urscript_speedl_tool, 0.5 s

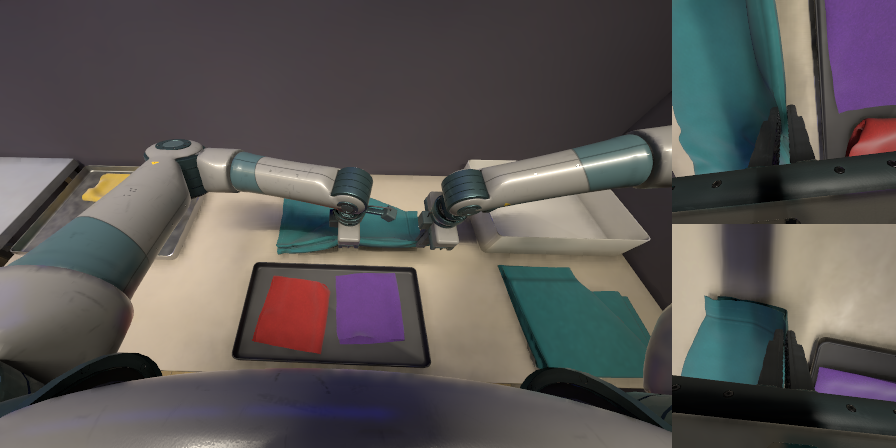R 240 589 342, 1 99 17, -4 17 -99, 4. L 30 591 347, 0 99 16, -4 16 -99, 11. Base. Camera 672, 0 83 56, 100 0 0

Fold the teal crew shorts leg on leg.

speedl(in_tool([0.001, 0.008, 0.009, 0.02, 0.00, 0.00]), a=5) # right
rq_move(249) # right
speedl(in_tool([0.000, 0.006, 0.008, 0.01, 0.00, 0.00]), a=5) # left
rq_move(243) # left
set_base([0.000, 0.000, 0.000])
